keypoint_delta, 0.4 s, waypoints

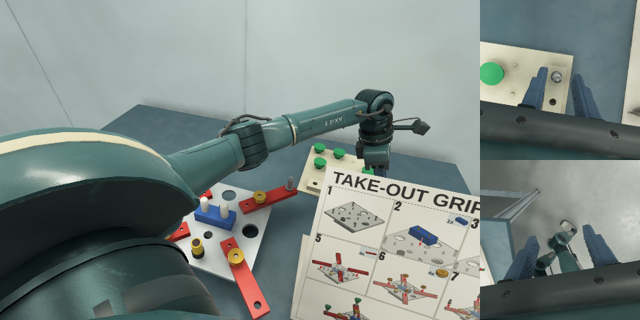R 485 355 -226, 0 100 0, -5 0 -100, 60. L 360 425 426, 36 92 -19, -47 0 -88, 34. Base. Head 50 40. Camera 522, 0 64 77, 100 0 0

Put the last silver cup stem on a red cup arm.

L499550500500501501500500501 B500500500
